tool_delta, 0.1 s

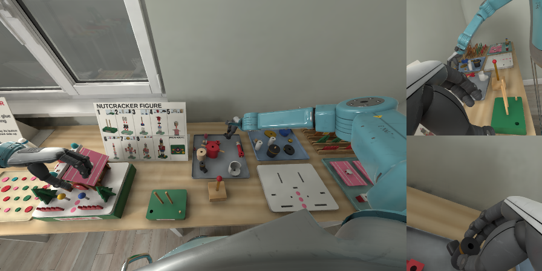R 147 542 513, -29 95 7, 23 0 97, 22, tips 15 29 124, 24 66 125, 6 66 125. L -370 377 169, 45 84 -30, -82 26 -51, 42, tips 15 -18 124, 24 -75 125, 6 -75 125. Base. Head -16 48. Camera 624, 0 74 67, 100 0 0

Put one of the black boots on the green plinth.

R520487477505500483486t501512496i499494498m500494498 L500500500500500500499i500500500m500500500 B500500500
